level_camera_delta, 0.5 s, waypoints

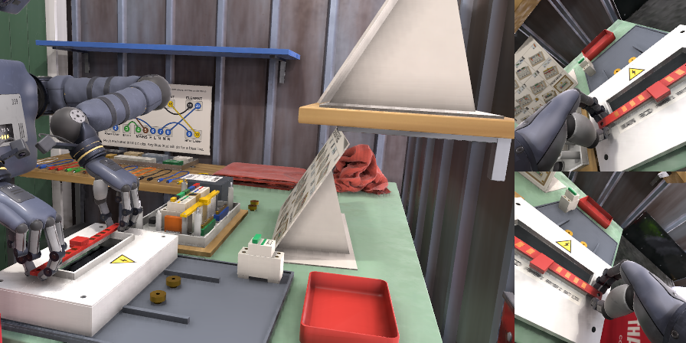R -318 292 635, 5 100 -1, 98 -5 -21, 13, tips 15 33 124, 24 61 125, 6 62 126, -10 43 56, -22 42 51. L -268 293 862, 4 100 -1, -97 4 22, 13, tips 15 -32 124, 24 -60 125, 6 -60 126, -10 -43 56, -22 -42 51. Base. Camera 1192, 1 19 98, 100 -5 0

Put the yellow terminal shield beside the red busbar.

R500501500500500500513t500494500i500505500m500506500r500499504l500499503 L500501500500500500514t500507500i500493500m500492500r500503505l500502504 B500500500
